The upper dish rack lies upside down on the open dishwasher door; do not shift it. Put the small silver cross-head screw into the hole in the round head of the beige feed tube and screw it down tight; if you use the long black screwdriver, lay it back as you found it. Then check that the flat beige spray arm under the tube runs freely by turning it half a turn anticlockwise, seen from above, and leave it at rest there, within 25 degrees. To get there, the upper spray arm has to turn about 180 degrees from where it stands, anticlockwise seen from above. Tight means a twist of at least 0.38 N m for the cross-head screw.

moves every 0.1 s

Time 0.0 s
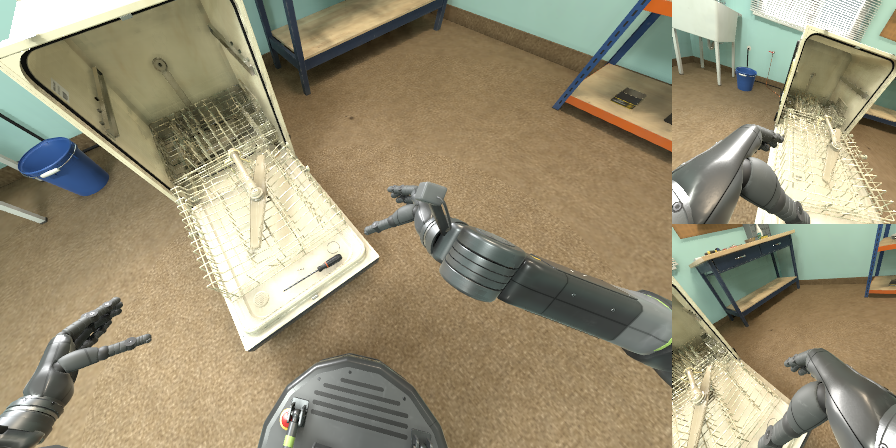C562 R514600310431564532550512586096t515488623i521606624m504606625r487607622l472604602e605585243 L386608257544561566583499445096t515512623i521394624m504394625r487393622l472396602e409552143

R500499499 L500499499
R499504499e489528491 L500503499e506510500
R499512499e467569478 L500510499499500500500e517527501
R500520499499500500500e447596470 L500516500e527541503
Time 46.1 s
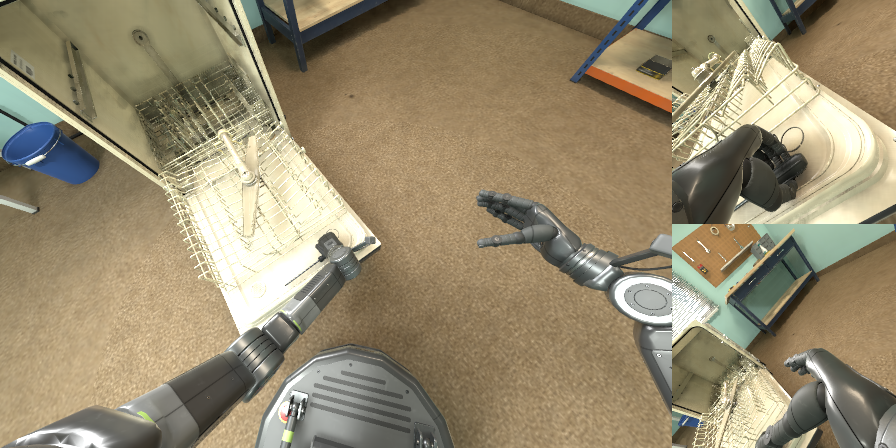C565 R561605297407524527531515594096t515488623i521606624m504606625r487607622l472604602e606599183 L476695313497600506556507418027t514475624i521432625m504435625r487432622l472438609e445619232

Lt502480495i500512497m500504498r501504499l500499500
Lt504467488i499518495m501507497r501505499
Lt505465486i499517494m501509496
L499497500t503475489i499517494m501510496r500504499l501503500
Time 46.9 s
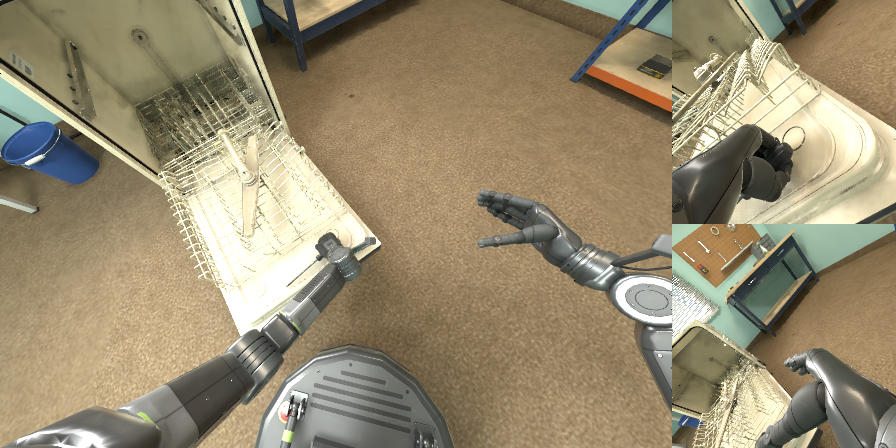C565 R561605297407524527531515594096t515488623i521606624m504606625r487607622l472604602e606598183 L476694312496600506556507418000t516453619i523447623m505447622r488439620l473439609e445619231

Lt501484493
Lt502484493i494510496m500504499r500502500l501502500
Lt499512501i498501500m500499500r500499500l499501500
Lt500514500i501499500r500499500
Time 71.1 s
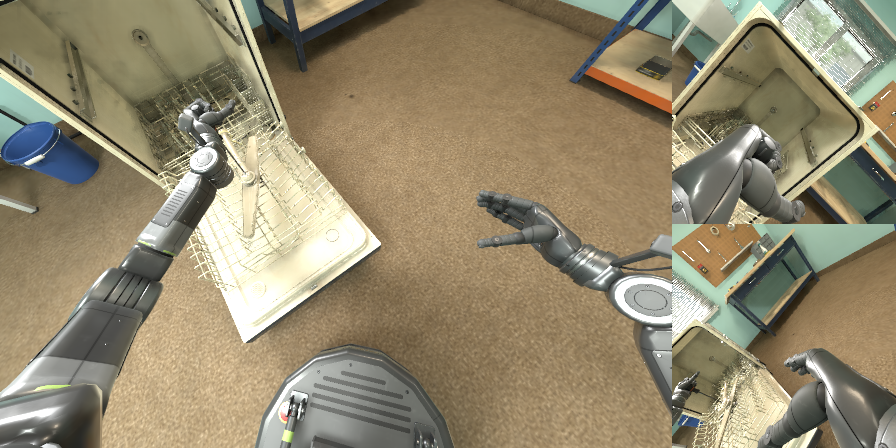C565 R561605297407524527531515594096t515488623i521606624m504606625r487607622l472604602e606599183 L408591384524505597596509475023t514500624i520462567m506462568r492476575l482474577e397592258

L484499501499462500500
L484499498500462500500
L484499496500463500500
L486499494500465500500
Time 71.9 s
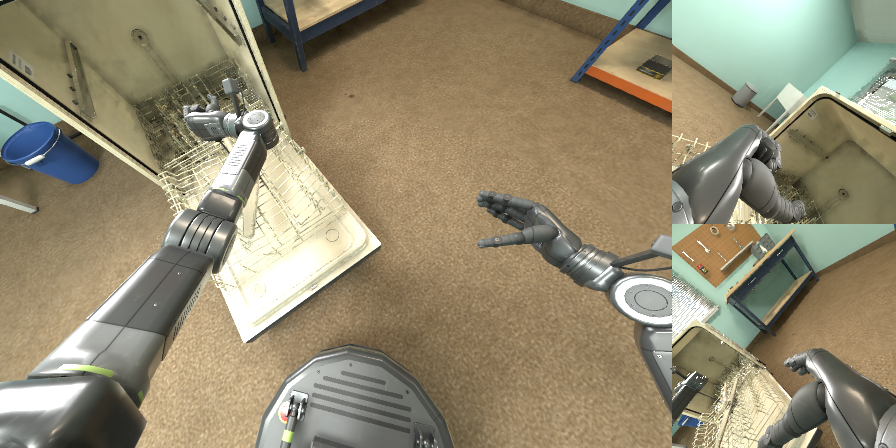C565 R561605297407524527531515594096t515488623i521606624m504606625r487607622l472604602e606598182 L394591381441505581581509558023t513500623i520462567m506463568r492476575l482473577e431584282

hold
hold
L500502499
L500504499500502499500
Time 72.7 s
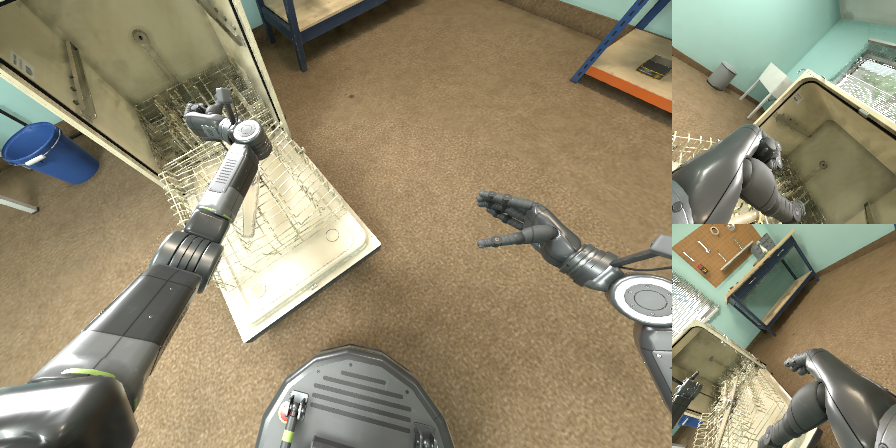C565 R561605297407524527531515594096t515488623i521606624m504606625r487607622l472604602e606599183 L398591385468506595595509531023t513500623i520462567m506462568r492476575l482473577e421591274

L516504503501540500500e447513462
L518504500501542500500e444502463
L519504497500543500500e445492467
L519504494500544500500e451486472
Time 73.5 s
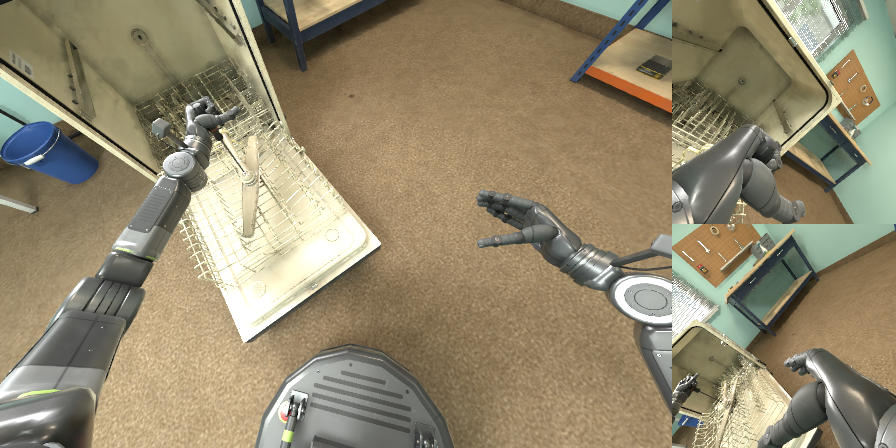C565 R561605297407524527531515594096t515488623i521606624m504606625r487607622l472604602e606599183 L416591381569506572571509431023t514500623i520462567m506462569r492476575l482474577e389589253

L509505486499534500500e522518504
L509504483500536500500
L507504483500536499500
L506505484500535499500
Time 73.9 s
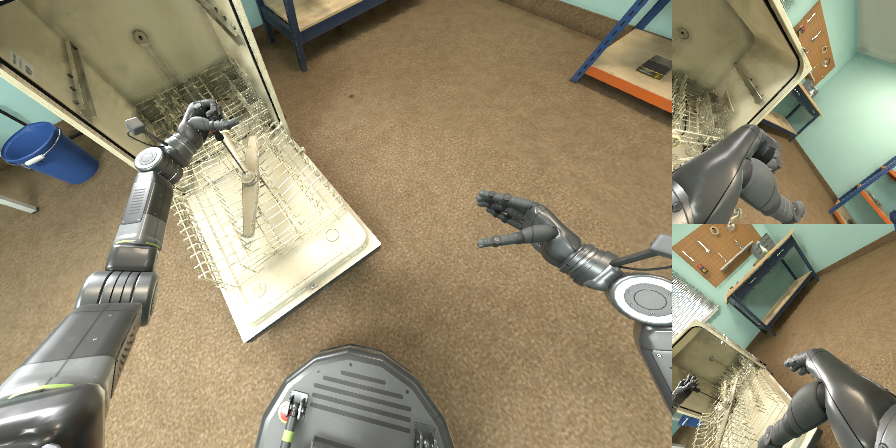C565 R561605297407524527531515594096t515488623i521606624m504606625r487607622l472604602e606599183 L420591374594507532532509406024t513500623i520461568m506462569r492476575l482473577e395591258

L503504485500528499500
L502502490499516500500
L499501497499501500500
L497501505499484500500
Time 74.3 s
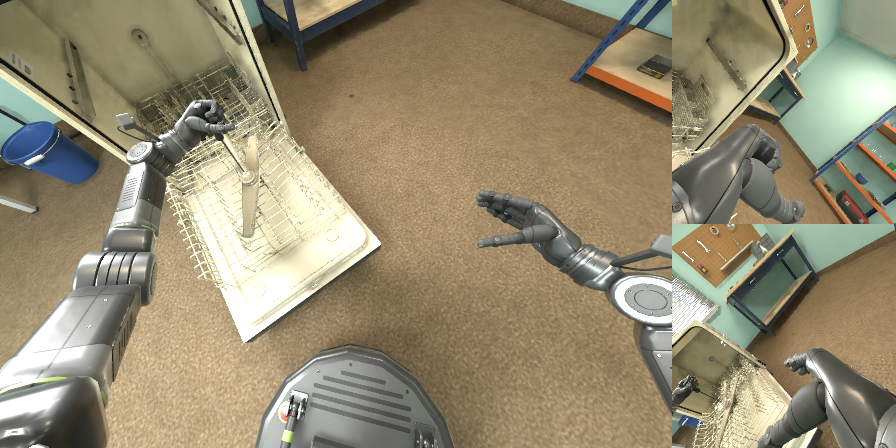C565 R561605297407524527531515594096t515488623i521606624m504606625r487607622l472604602e606598183 L421591372598507519519509402024t513500623i520461568m506462569r492476575l482473577e397585265

L495501510500472499500
L493501511500467499500e494521469
L492502512499466500500
L490501511499466500500
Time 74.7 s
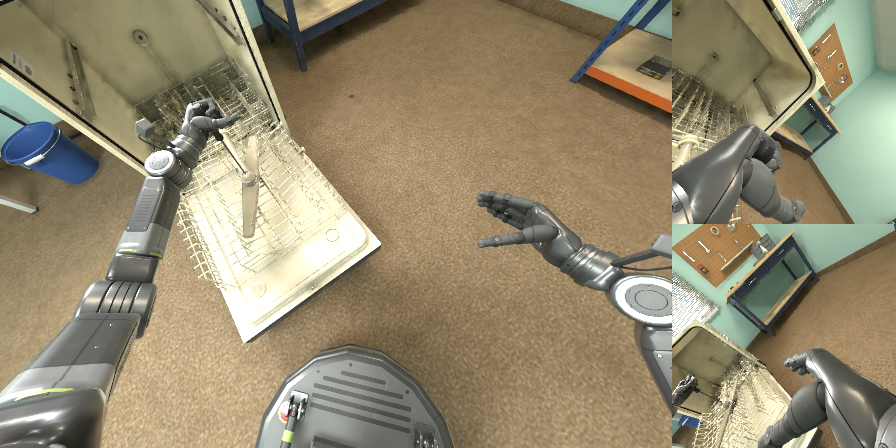C565 R561605297407524527531515594096t515488623i521606624m504606625r487607622l472604602e606599183 L417591379579507560560509420023t514500624i520462567m506462569r492476575l482473577e393593254

L490499508501466499500e483486497
L487499506501466499500e491487505
L485500506500464500500e509498513
L483501506499460501500e527511519
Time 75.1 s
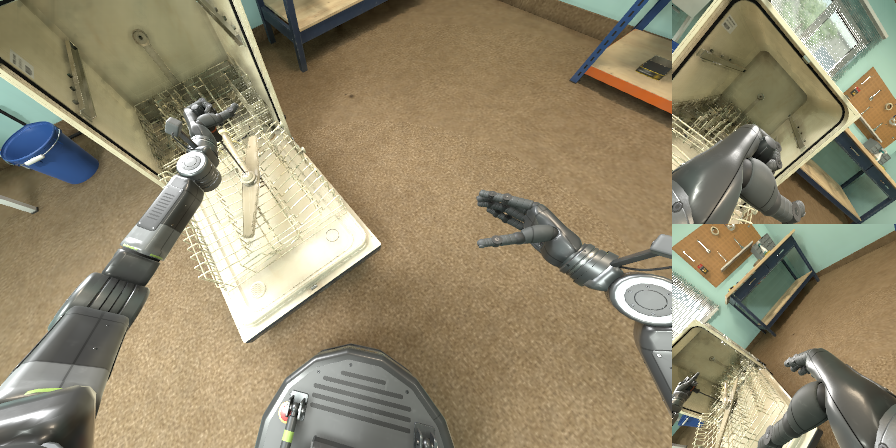C565 R561605297407524527531515594096t515488623i521606624m504606625r487607622l472604602e606599183 L411591384541505591590509458023t513500623i520462566m506463568r492476575l482473577e390589254

L483501504499458500500e542517525
L482501502499457500500e552515530
L481501499500457500500e558507534
L482501496500458500500e560497538
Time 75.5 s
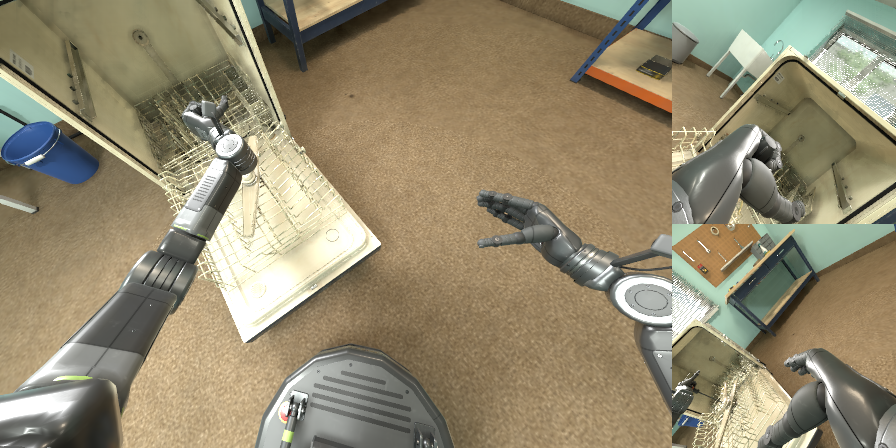C565 R561605297407524527531515594096t515488623i521606624m504606625r487607622l472604602e606599183 L400591385484506599598508515023t513500623i520462566m506463568r492476575l482473577e408594265

L485500494500462500500e555487538
L488500493500466500500e550478537
L490500493500471500500e546470536
L494502494500481500500e533476525
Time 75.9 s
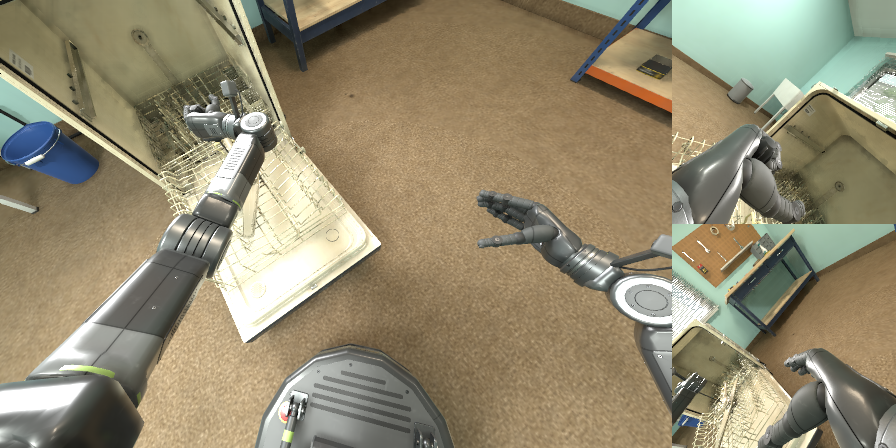C565 R561605297407524527531515594096t515488623i521606624m504606625r487607622l472604602e606599182 L394591382444506582582509556022t514500624i520462566m506463568r492476575l482473577e427586280

L498504497500494500500e513491509
L503505500500509500500e489513489
L507504503500521500500e471525475
L509504504500528499500e462526468
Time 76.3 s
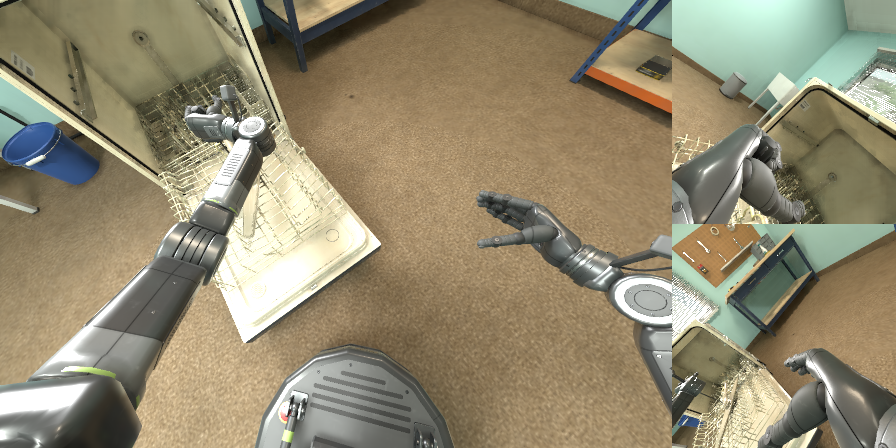C565 R561605297407524527531515594096t515488623i521606624m504606625r487607622l472604602e606599183 L396591383457506590590509542023t513500623i520462566m506463568r492476575l482473577e425589277

L512505505500534500500e455521465
L516505504501539500500e448514463
L519504500501543500500e445504463
L520503497501544500500e447493466
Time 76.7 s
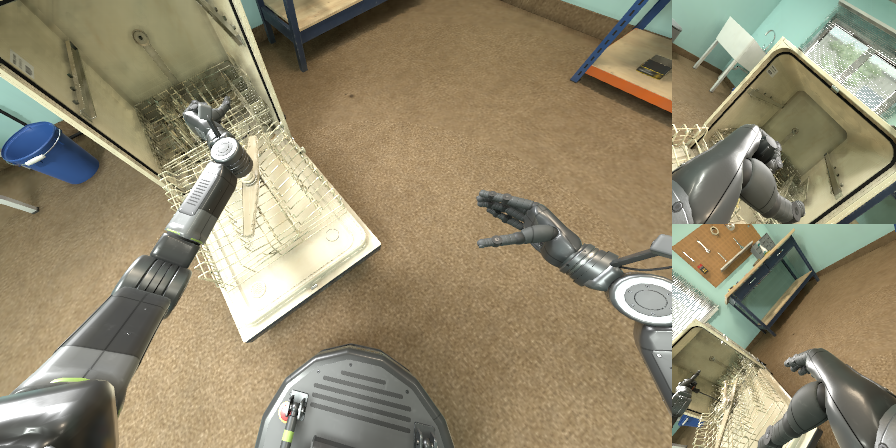C565 R561605297407524527531515594096t515488623i521606624m504606625r487607622l472604602e606599183 L405592385508507599599509491024t513500623i520462567m506462569r492476575l482473577e405594264

L520503495501545500500e450485471
L519503493501543500500
L517502491500539499500
L514502490500535499500
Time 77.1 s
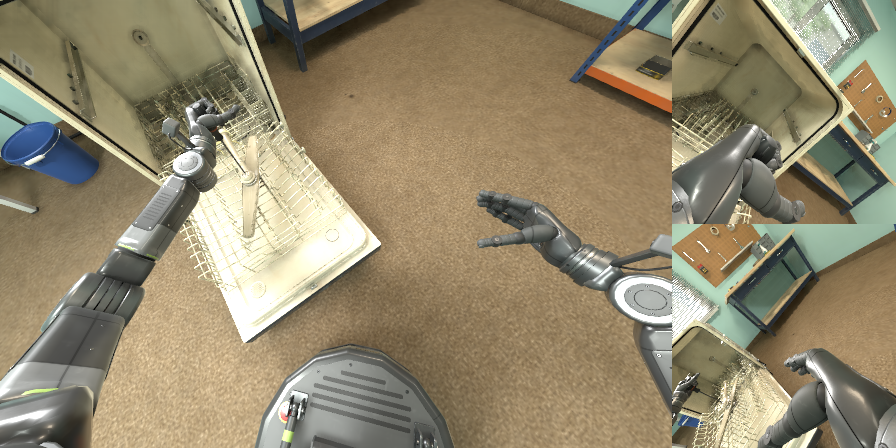C565 R561605297407524527531515594096t515488623i521606624m504606625r487607622l472604602e606599183 L414591382559506581580509441023t514500623i520461568m506462569r492476575l481473577e389588254

L511504489499533499500e519524492
L509505487498534500500e523520502
L509504485499537500500e518505515
L508504484500537499500e512490526
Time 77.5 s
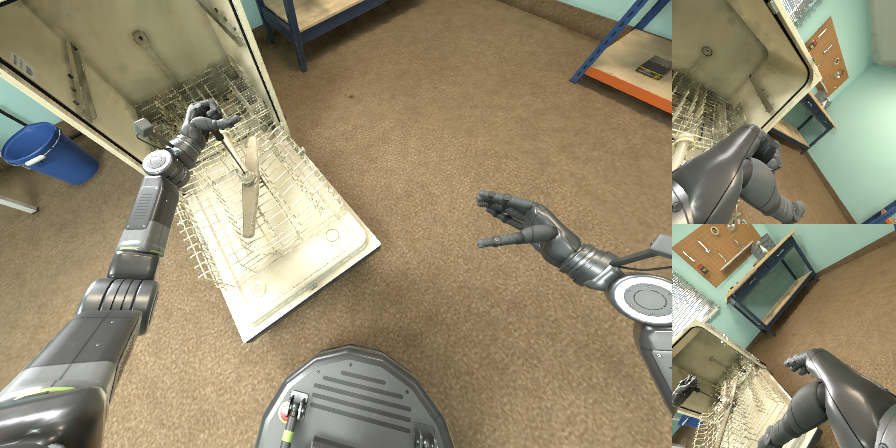C565 R561605297407524527531515594096t515488623i521606624m504606625r487607622l472604602e606599183 L419592377589507546545509411024t513500623i520461568m506462570r492476575l482473577e394592255

L506504484500536499500e508477535
L504503484500531499500e509471538
L501501488500520499500e507479526
L500499494500505500500
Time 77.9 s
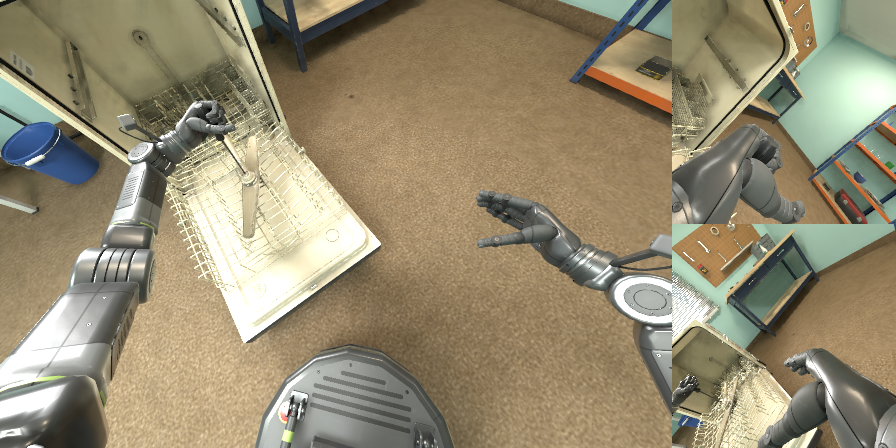C565 R561605297407524527531515594096t515488623i521606624m504606625r487607622l472604602e606599183 L421592371599506515514509401024t513500623i520461568m506462570r492476575l482473577e397584266

L497500503500487500500
R500498499 L495500509500474500500
L493501510500468500500
L492501511500466500500
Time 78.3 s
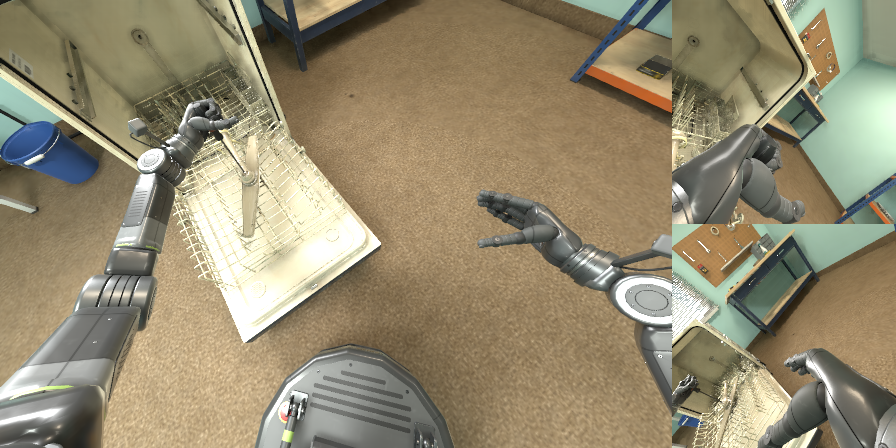C565 R561605297407524527531515594096t515488623i521606624m504606625r487607622l472604602e606598183 L418591377587506549548509413023t514500624i520461568m506462569r492476575l482473577e394591256

L491500511500464500500
L490499510500465500500e485489496
L488499508501466500500
L485500507500463500500
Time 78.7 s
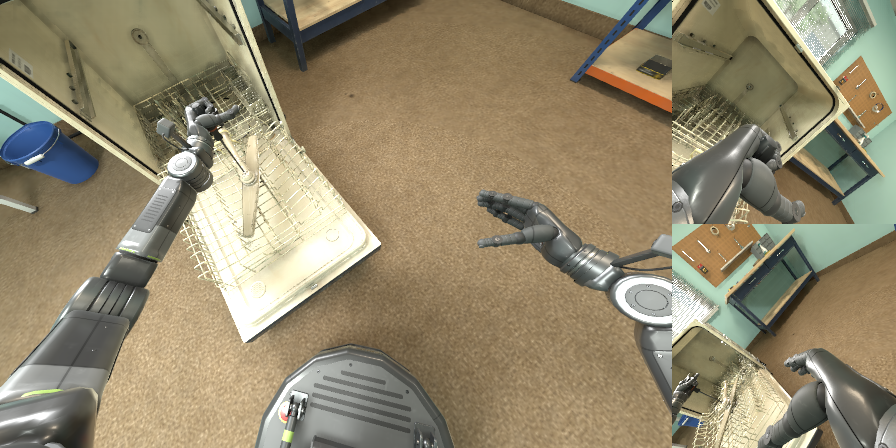C565 R561605297407524527531515594096t515488623i521606624m504606625r487607622l472604602e606598182 L413591383554505584584509446023t513500623i520462566m506463568r492476575l482474577e390590253

L483500505500460500500
L482501503499458500500
L481501502500457500500
L482501499500457501500
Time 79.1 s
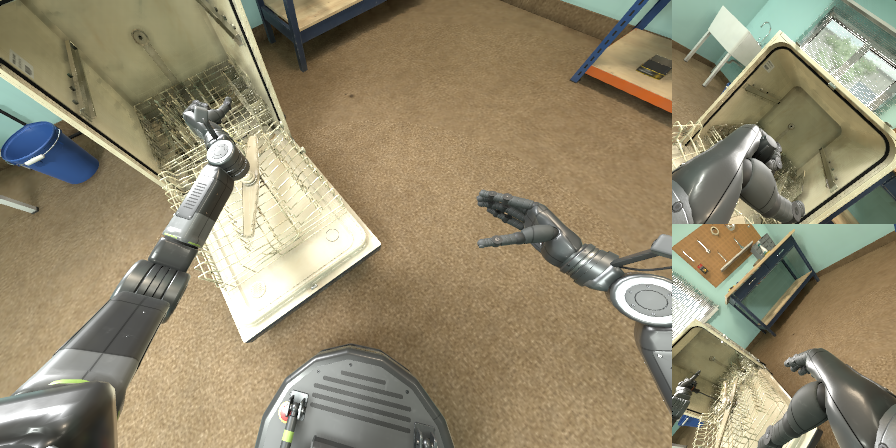C565 R561605297407524527531515594096t515488623i521606624m504606625r487607622l472604602e606598183 L403591385499506600600508500022t513500623i520463566m506463567r492476575l482474577e404595261

L483501497500457501500
L486501494500461500500
L488501492501467500500
L489501492501471500500
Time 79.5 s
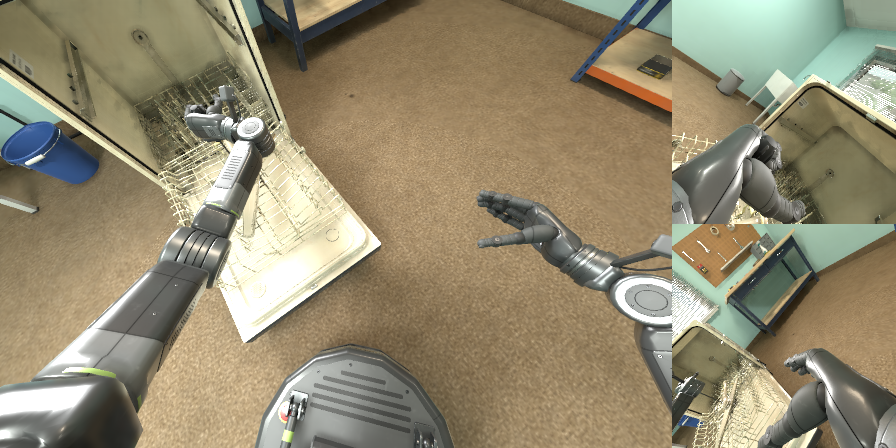C565 R561605297407524527531515594096t515488623i521606624m504606625r487607622l472604602e606598182 L395591383451506587587509548022t514500624i520462566m506463568r492476575l482473577e425591276

L493501494500481500500
L498501496500492500500
hold
hold
hold
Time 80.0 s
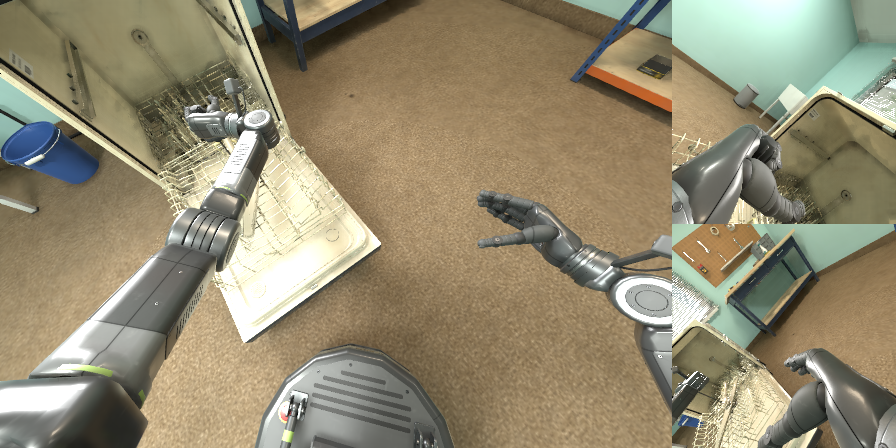C565 R561605297407524527531515594096t515488623i521606624m504606625r487607622l472604602e606598182 L394591381441506581581509559023t514500623i520462566m506463568r492476575l482473577e432584282

L499505499
L500508499500502500500
L504509501500510500500e486514488
L507509503500520500500e471526475
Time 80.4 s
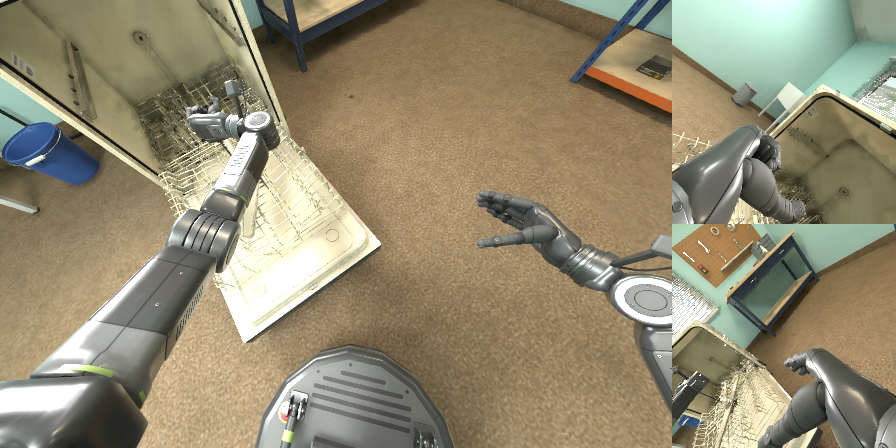C565 R561605297407524527531515594096t515488623i521606624m504606625r487607622l472604602e606599183 L395592382445506583583509554023t513500623i520462566m506463568r492476575l482473577e430586281

L509509504500528500500
L510508503501533500500
L512508502501536500500
L514508500502538500500e449508464
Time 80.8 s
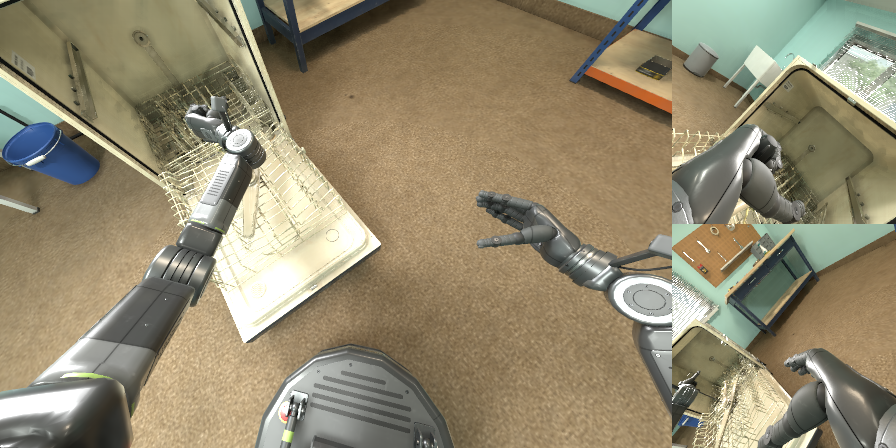C565 R561605297407524527531515594096t515488623i521606624m504606625r487607622l472604602e606599183 L401592385484508598599508515023t514500623i521462567m506462568r492476575l482473577e414596267

L516507498502538500500e450498468
L516507496502538501500e453491472
L515507494502538500500
L514507492502539500500
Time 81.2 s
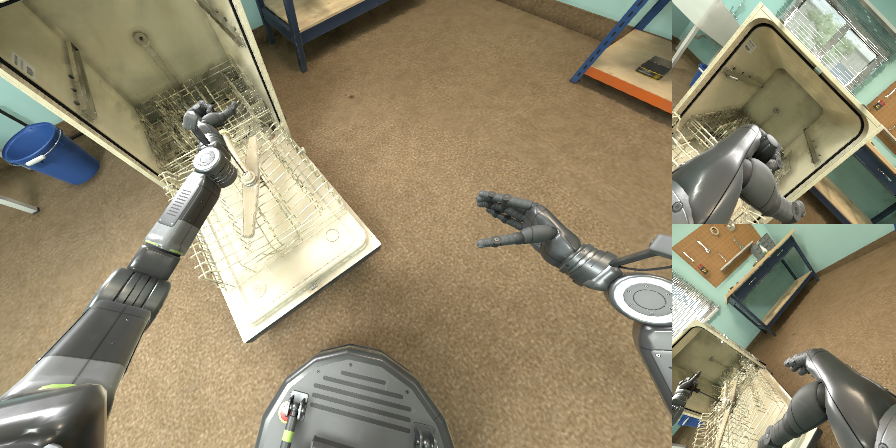C565 R561605297407524527531515594096t515488623i521606624m504606625r487607622l472604602e606599183 L410592385534507594593509465023t514500623i521462567m506462568r492476575l482474577e395592257

L514506490502538499500
L512507489501535499500
L510508489500532500500e526528495
L510508487500533500500e530524504
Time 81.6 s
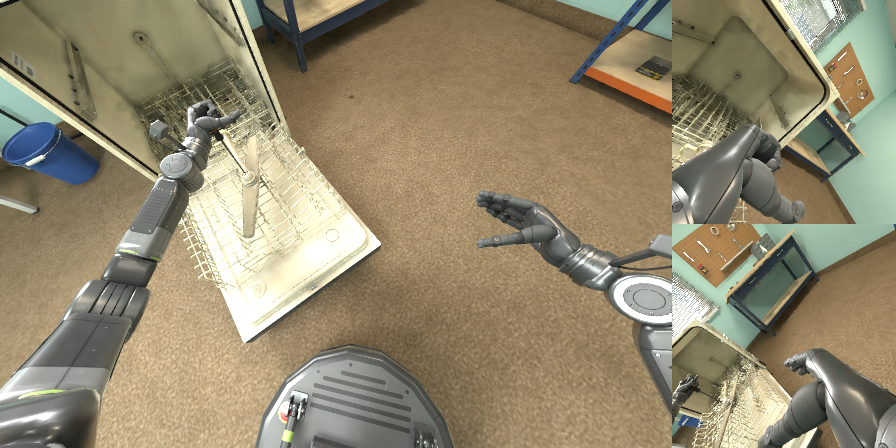C565 R561605297407524527531515594096t515488623i521606624m504606625r487607622l472604602e606599183 L416593381573508568567509426024t513500623i521461568m506462569r492476575l482474577e392592253

L510508484501535499500e524509516
L508508482501536498500
L506508482500536498500
L504508485500529498500
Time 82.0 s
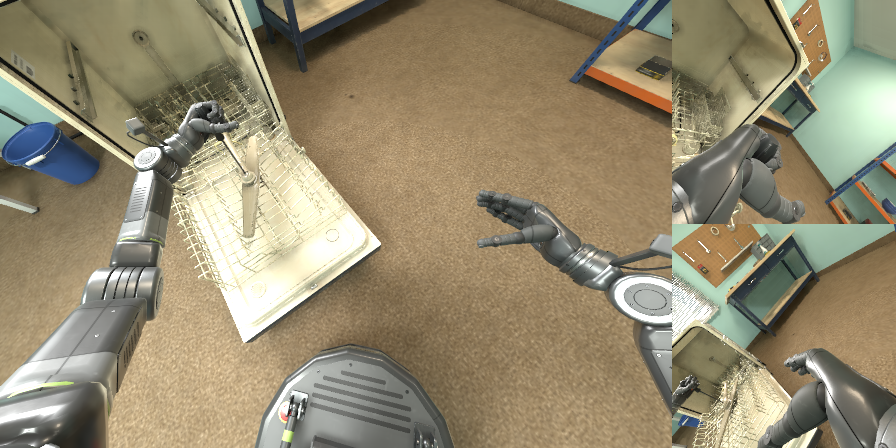C565 R561605297407524527531515594096t515488623i521606624m504606625r487607622l472604602e606599183 L420593374596508527527509404024t514500623i521461568m506461570r492476575l482474577e397589262

L502508490500517498500
hold
hold
L499508496
hold
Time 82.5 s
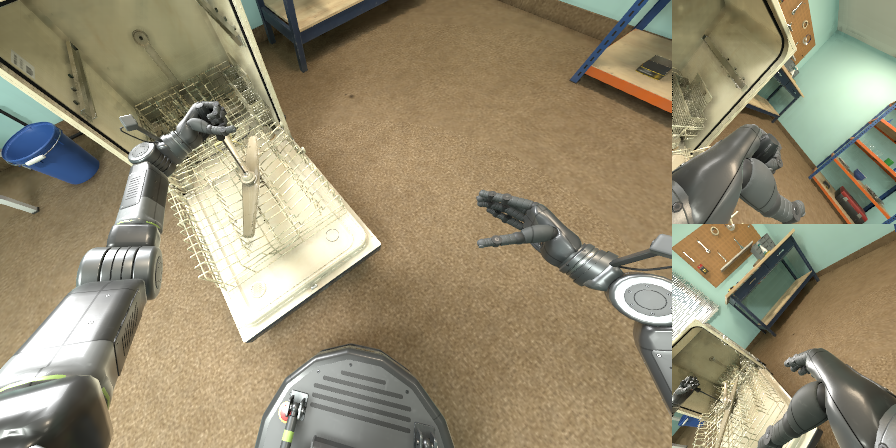C565 R561605297407524527531515594096t515488623i521606624m504606625r487607622l472604602e606599183 L421592371599507514513509401024t514500624i521461568m506461570r492476575l482474577e399585268

L499505496
L499502497499500499500
L498501502499490499500
L496501507500478498500
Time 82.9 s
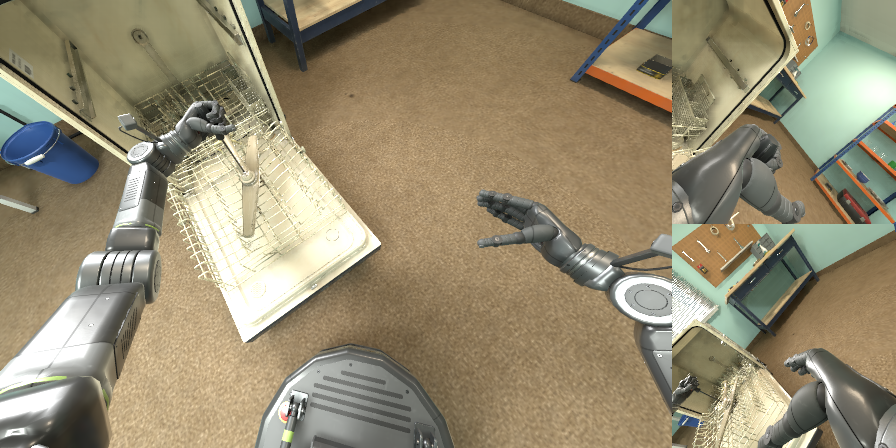C565 R561605297407524527531515594096t515488623i521606624m504606625r487607622l472604602e606598183 L421592372598508520519509402024t513500623i521461568m506462570r492476575l482474577e398587264

L494502509500470499500
L492502510500468499500
L491503510500468499500
L491502508501471499500
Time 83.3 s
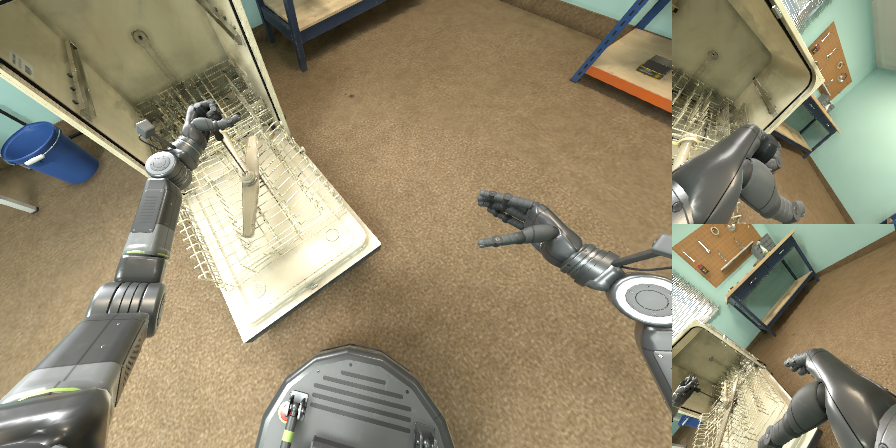C565 R561604297407524527531515594096t515488623i521606624m504606625r487607622l472604602e606598183 L418592379580507559559508419023t513500623i520462567m506462569r492476575l482474577e396595253

L492500506501475500500e474477499
L492501504501478500500e479475506
L491502504500479500500e495488508
L489501504500474500500
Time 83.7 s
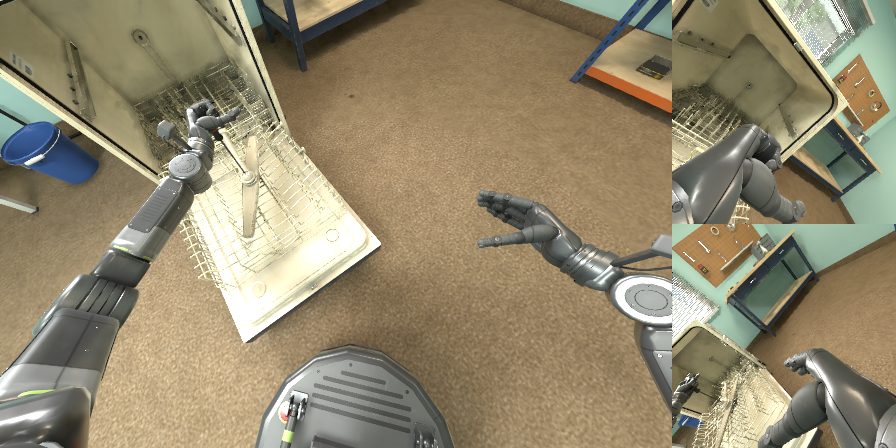C565 R561605297407524527531515594096t515488623i521606624m504606625r487607622l472604602e606599183 L413592382557506582581509443023t514500624i520462566m506463568r492476575l482474577e388586254

L485501505500465500500
L482501504501459500500
L481500502501457500500
L480501499501456500500
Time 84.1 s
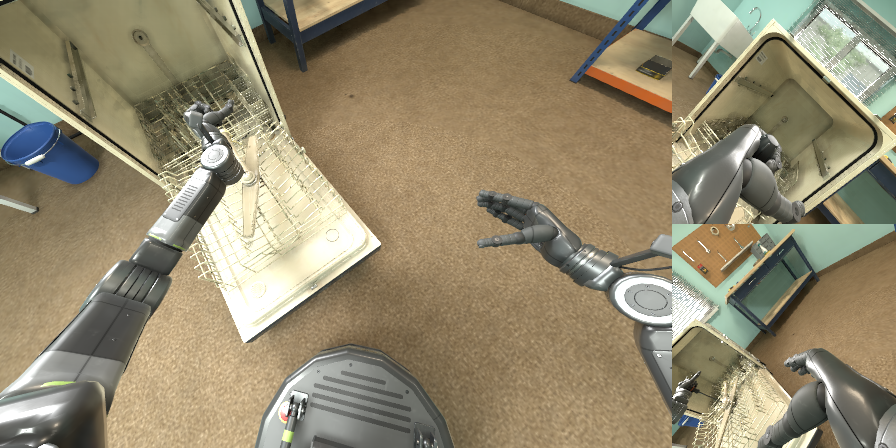C565 R561605297407524527531515594096t515488623i521606624m504606625r487607622l472604602e606599183 L405592385509506599599508490022t513500623i520463565m506463567r492476575l482474577e400592262

L480501497500455500500
L484501494500460501500
L489501493501468501500
L490502493501473501500
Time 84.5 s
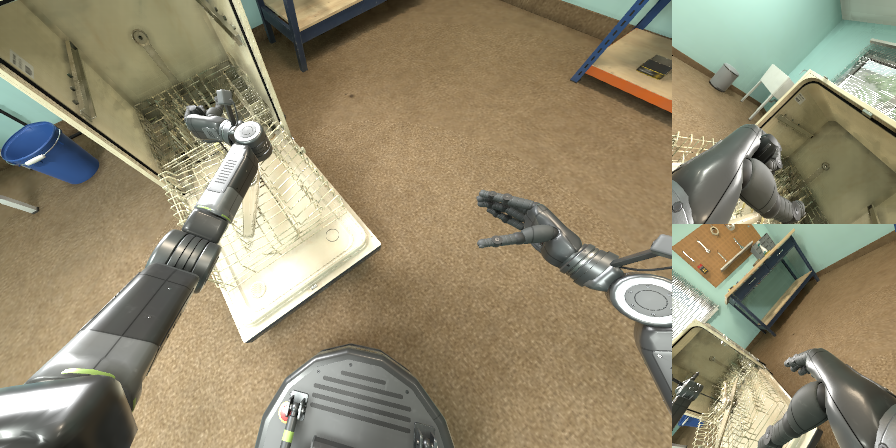C565 R561605297407524527531515594096t515488623i521606624m504606625r487607622l472604602e606598182 L396592383457506590590509543023t513500623i520462566m506463568r492476575l482474577e422590276

L492502494501477500500
L495504495501485500500
L498505497501495500500
L501506500500507500500
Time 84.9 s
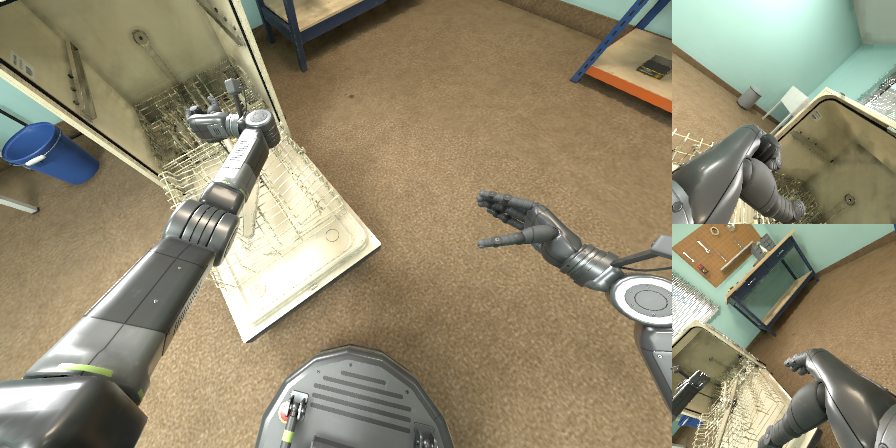C565 R561605297407524527531515594096t515488623i521606624m504606625r487607622l472604602e606599183 L393592381439506579579508561022t514500624i520463566m506463568r492476575l482474577e433581284

L505506502500517500500e470526477
L507506502501523501500e463527472
L510506503501527501500e460523469
L513506504501534500500e453519465
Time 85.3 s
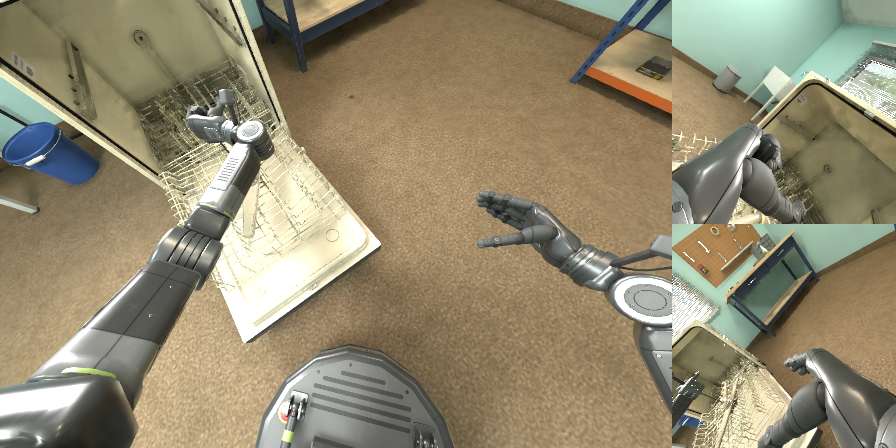C565 R561605297407524527531515594096t515488623i521606624m504606625r487607622l472604602e606599183 L397593384463507593593508536023t513500623i520462566m506463568r492476575l482474577e419591274

L516506503501541500500e445512461
L518506499502545501500e442501461
L519505496502545500500e445490465
L519505494502546500500e452484471
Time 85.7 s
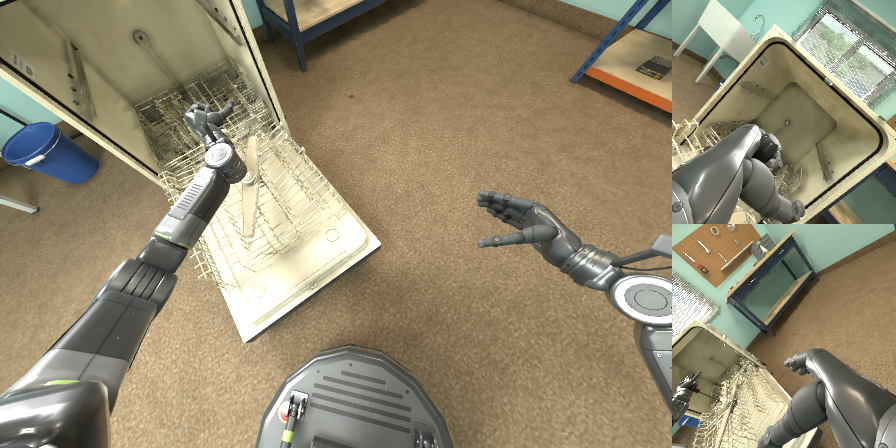C565 R561605297407524527531515594096t515488623i521606624m504606625r487607622l472604602e606599183 L407592385519507598598509480024t513500623i521461568m506462569r492476575l482474577e397591260

L517505492501542499500
L513505491500533499500
L509505492500524499500
L508504493501519499500
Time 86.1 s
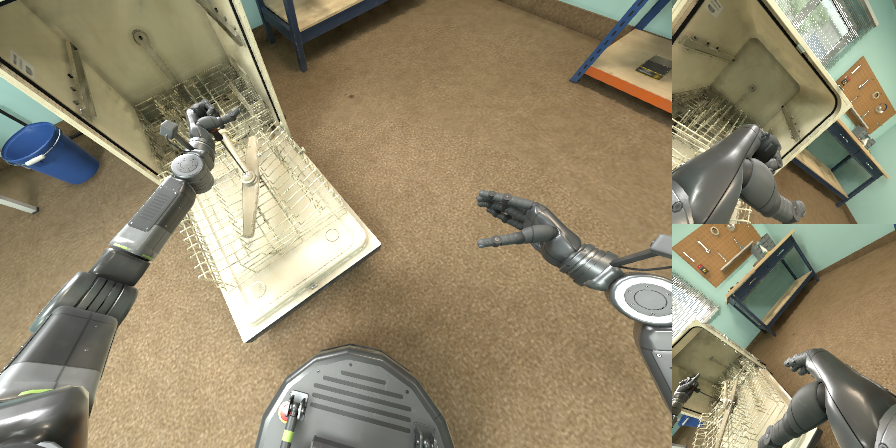C565 R561605297407524527531515594096t515488623i521606624m504606625r487607622l472604602e606599183 L414593382560507580579509440024t514500624i521461568m506462570r492476575l482474577e387586254

L507504493500518499500
L507505492499519500500
L507506489499525500500
L509505486500532499500
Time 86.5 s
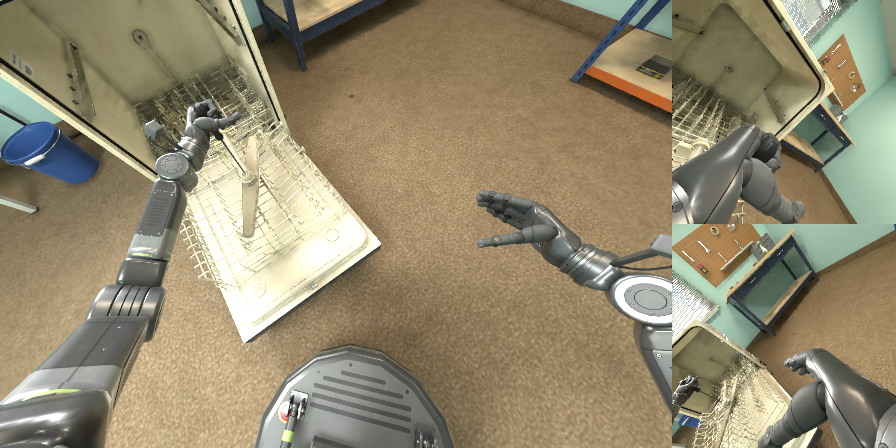C565 R561605297407524527531515594096t515488623i521606624m504606625r487607622l472604602e606599183 L417593379578508562561509421024t513500623i521461568m506462570r492476575l482474577e397597253

L508505484501535498500
L505505484500533499500r499499500
L503505485500531499500r499498499
L502504487500525499500
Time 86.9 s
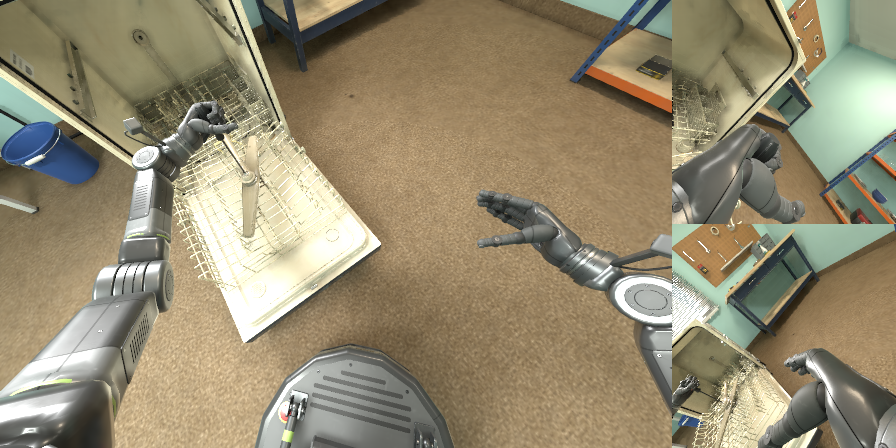C565 R561605297407524527531515594096t515488623i521606624m504606625r487607622l472604602e606599183 L420593373597507523522509403024t513500623i521461568m506462570r492475575l482474577e401590264

L501502490499516499500
L499501496499502500500
L497501503499487500500
L496501507500477500500
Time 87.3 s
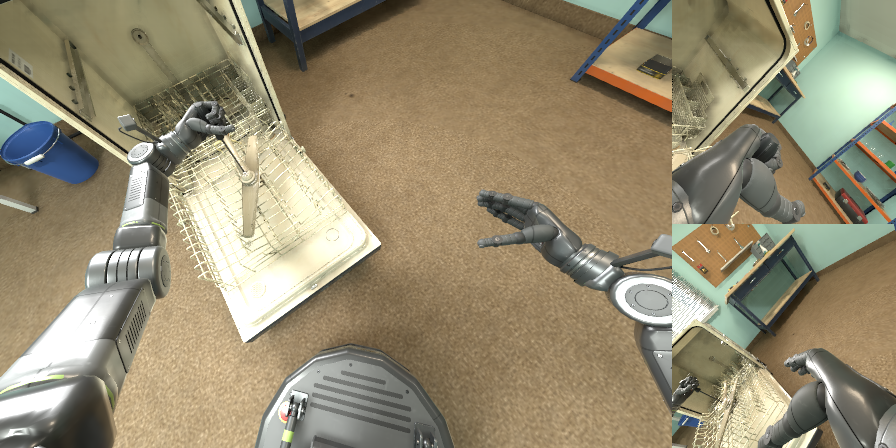C565 R561605297407524527531515594096t515488623i521606624m504606625r487607622l472604602e606598182 L420592372598507519519509402024t514500624i520461568m506462570r491474574l482474576e401588265

L495501508500471500500e498528465
L493501510500467500500
L491501510499466500500
L491500507500474499500
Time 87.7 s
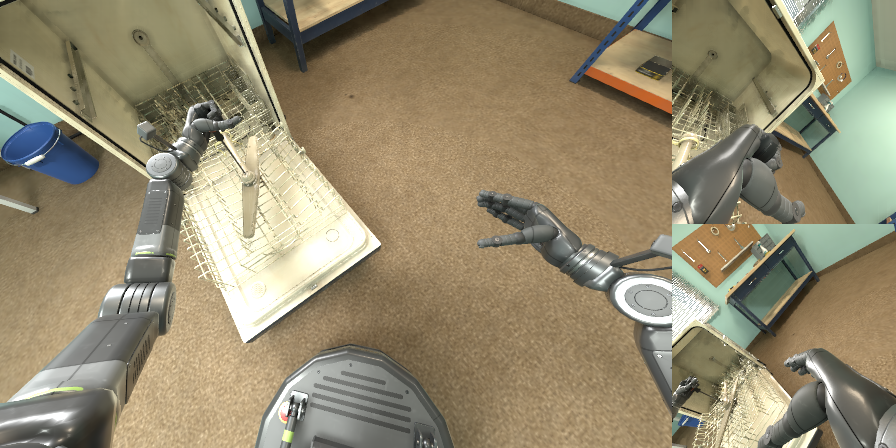C565 R561605297407524527531515594096t515488623i521606624m504606625r487607622l472604602e606599183 L418593378580507559558508419023t513500623i520462567m506462569r491474574l482474576e399597253

L495496504502483499500e482490495
L497497502502488500500e475478501
L496499501500489501500e475475504
L492501502498488501500e484480505
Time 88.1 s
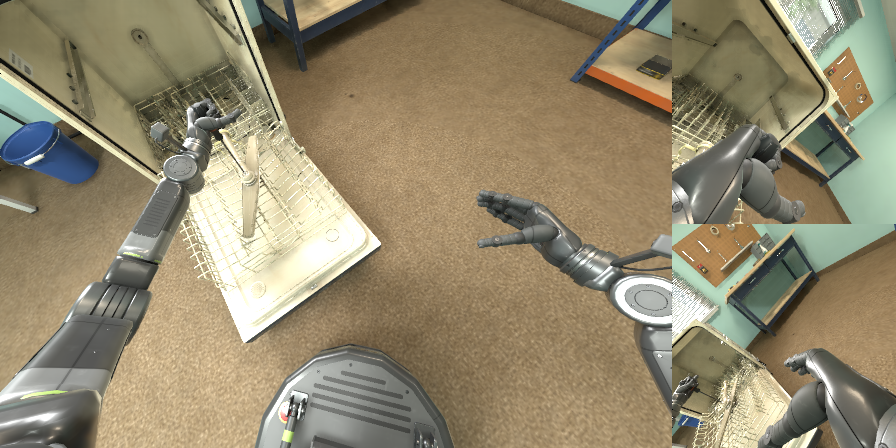C565 R561605297407524527531515594096t515488623i521606624m504606625r487607622l472604602e606598182 L415592380567505574574509433023t513500623i520462567m506463568r491474574l482474576e390590252

L494502502499488500500e495490506
L496499503500488500500e501496507
L495498504500484500500e508503508
L489498506500473500500e522511513
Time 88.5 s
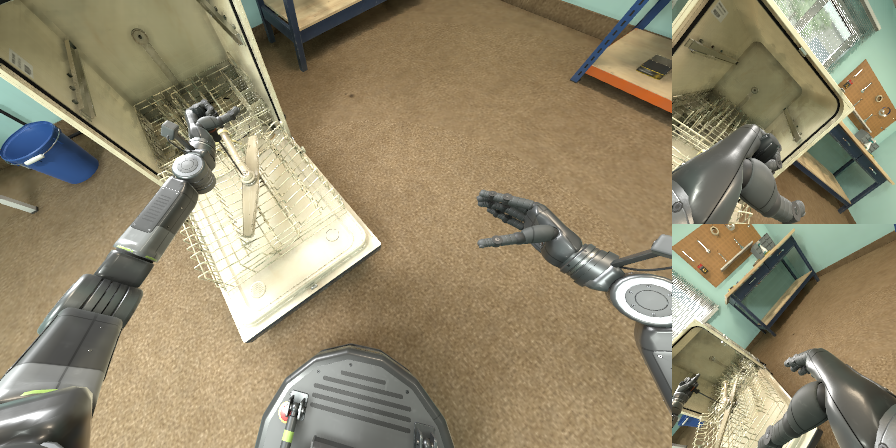C565 R561605297407524527531515594096t515488623i521606624m504606625r487607622l472604602e606598182 L412592382552506585585509448023t514500624i520462567m506463568r491474574l482474576e389588254

L486498506500462500500e538517521
L483499504500457500500e550517528
L483500501500456500500e557512534
L482500498500456500500e562502539
